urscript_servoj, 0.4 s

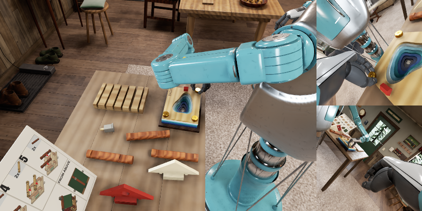R joints -34 64 39 103 123 -69 -73, 340 -414 204, 17 30 -94, 47 81 34, 12, tips 16 33 125, 21 60 126, 4 60 125. L joints 66 28 -84 84 101 -88 -104, 368 116 71, 1 0 -100, 92 39 1, 18, tips 15 -29 125, 24 -61 126, 6 -63 126. Torso joints 360. Base. Camera -130 717 748, 55 -42 -72, -60 -80 1
servoj([-0.5882, 1.1116, 0.6754, 1.8014, 2.1480, -1.2122, -1.2784]) # right
rq_move(224) # right
set_thumb([0.016, 0.033, 0.125]) # right
set_index([0.021, 0.060, 0.126]) # right
set_middle([0.004, 0.060, 0.125]) # right
servoj([1.1527, 0.4850, -1.4581, 1.4606, 1.7679, -1.5394, -1.8230]) # left
rq_move(207) # left
set_thumb([0.015, -0.029, 0.125]) # left
set_index([0.024, -0.061, 0.126]) # left
set_middle([0.006, -0.063, 0.126]) # left
set_torso([0.360])
set_base([0.000, 0.000, 0.0000])

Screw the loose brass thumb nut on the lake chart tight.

servoj([-0.5896, 1.1104, 0.6778, 1.8036, 2.1471, -1.2125, -1.2772]) # right
rq_move(225) # right
set_thumb([0.016, 0.034, 0.124]) # right
set_index([0.021, 0.061, 0.126]) # right
set_middle([0.004, 0.060, 0.126]) # right
servoj([1.1807, 0.4107, -1.4942, 1.4053, 1.7388, -1.6532, -2.0113]) # left
rq_move(254) # left
set_thumb([0.018, -0.060, 0.112]) # left
set_index([0.022, -0.052, 0.121]) # left
set_middle([0.006, -0.051, 0.119]) # left
